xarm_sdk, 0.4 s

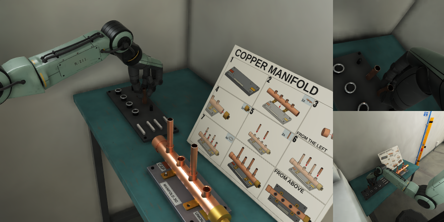R 600 -116 55, 0 0 -100, 100 -3 0, 7, tips 20 40 149, 31 66 150, 8 67 150, -13 48 79. Base. Camera -189 -780 641, 68 49 -54, 59 -81 0
arm.set_servo_cartesian([600.1, -115.6, 55.0, -180.0, -0.1, 88.3])
arm.set_gripper_position(55)
arm.move_thumb(19.6, 40.1, 148.8)
arm.move_index(30.9, 66.0, 150.3)
arm.move_middle(8.0, 67.3, 149.7)
arm.move_ring(-13.4, 48.3, 79.4)
base.move(0.0, 0.0, 0.0)

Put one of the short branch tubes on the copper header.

arm.set_servo_cartesian([594.6, -126.0, 110.3, -180.0, -0.1, 88.3])
arm.set_gripper_position(0)
arm.move_thumb(19.6, 48.1, 146.8)
arm.move_index(29.8, 64.8, 149.0)
arm.move_middle(8.0, 63.3, 148.7)
arm.move_ring(-13.5, 49.0, 73.9)
base.move(-0.2, 0.0, 0.0)
